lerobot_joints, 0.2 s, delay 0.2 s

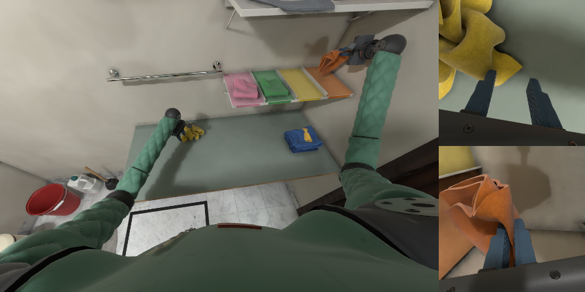R joints 26 39 22 96 46 -69 76, 840 -741 1275, 91 -2 -42, 42 1 91, 8. L joints 28 18 -32 86 29 -97 90, 802 147 812, 6 -3 -100, -87 50 -7, 40. Torso joints 854. Base. Head -9 54. Camera 134 -16 1602, 57 -8 -82, -15 -99 0
{"right_j1.pos": 25.8, "right_j2.pos": 39.4, "right_j3.pos": 22.0, "right_j4.pos": 95.9, "right_j5.pos": 46.2, "right_j6.pos": -69.1, "right_j7.pos": 76.0, "right_grip.pos": 7, "left_j1.pos": 27.9, "left_j2.pos": 17.6, "left_j3.pos": -32.1, "left_j4.pos": 86.3, "left_j5.pos": 28.9, "left_j6.pos": -97.2, "left_j7.pos": 89.8, "left_grip.pos": 36, "t1.pos": 854.1, "forward.pos": 0.0, "left.pos": 0.0, "turn_left.pos": 0.0, "pan.pos": -8.6, "tilt.pos": 54.4}

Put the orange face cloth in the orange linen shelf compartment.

{"right_j1.pos": 28.0, "right_j2.pos": 39.2, "right_j3.pos": 19.8, "right_j4.pos": 90.7, "right_j5.pos": 45.9, "right_j6.pos": -67.0, "right_j7.pos": 73.5, "right_grip.pos": 5, "left_j1.pos": 27.9, "left_j2.pos": 17.6, "left_j3.pos": -32.1, "left_j4.pos": 86.4, "left_j5.pos": 28.9, "left_j6.pos": -97.3, "left_j7.pos": 89.9, "left_grip.pos": 36, "t1.pos": 854.0, "forward.pos": 0.0, "left.pos": 0.0, "turn_left.pos": 0.0, "pan.pos": -8.7, "tilt.pos": 54.3}
